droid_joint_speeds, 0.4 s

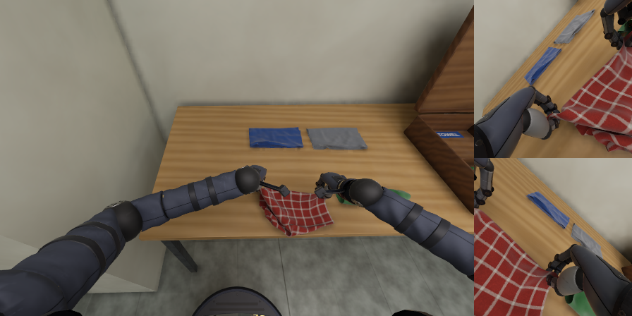R joints 13 60 -39 113 26 -54 48, 479 -306 58, 1 0 -100, 100 3 1, 0, tips 16 41 123, 24 54 125, 6 54 124, -10 43 56, -22 42 51. L joints 44 11 -74 92 15 -72 56, 505 -76 59, 1 -1 -100, -94 34 -1, 0, tips 16 -41 122, 23 -55 124, 7 -55 124, -10 -43 56, -22 -41 51. Torso joints 773. Base. Head 0 50. Camera 128 -1 680, 64 0 -77, 0 -100 0

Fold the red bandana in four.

[0.13, 0.10, 0.04, 0.21, 0.09, -0.24, 0.10, 1.00, 0.000, 0.000, 0.000, 0.000, 0.000, 0.000, 0.000, 0.000, 0.000, 0.000, 0.000, 0.000, 0.000, 0.000, 0.000, 0.07, 0.02, 0.08, 0.26, -0.01, -0.34, 0.09, 1.00, 0.000, 0.000, 0.000, 0.000, 0.000, 0.000, 0.000, 0.000, 0.000, 0.000, 0.000, 0.000, 0.000, 0.000, 0.000, 0.002, 0.000, 0.000, 0.000, 0.00, 0.00]
